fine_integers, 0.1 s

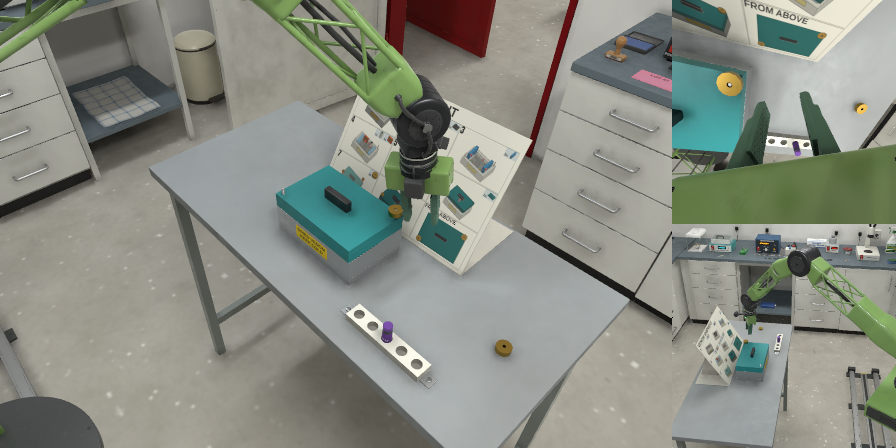R 1047 25 142, 14 0 -99, 85 -51 12, 40. Base. Camera 765 -669 818, 12 72 -68, 98 -17 -1
104720,2548,14210,26601,15228,1870,3993,0,0,0

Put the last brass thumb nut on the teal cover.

107008,-1923,13972,23482,18657,2375,3993,-4,4,-1
